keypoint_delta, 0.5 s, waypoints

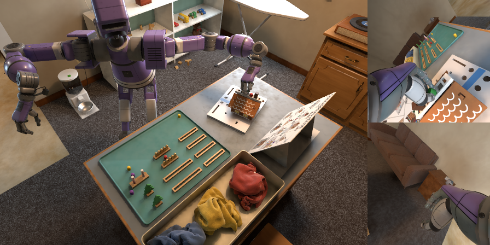R -694 814 675, 0 100 0, -41 0 -91, 34, tips 15 22 125, 24 71 126, 6 71 125, -10 40 66. L 343 842 951, 18 96 -20, 67 3 74, 9, tips 15 -34 124, 24 -60 125, 6 -56 125, -10 -43 56. Base. Camera 1816, 0 76 65, 100 1 0

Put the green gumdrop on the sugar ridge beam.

R500500500502500505498500496t500500500i500500500m500500500r500500499 L509501501481502491493501504t501491498i499506498m500503499r500500500 B500500500
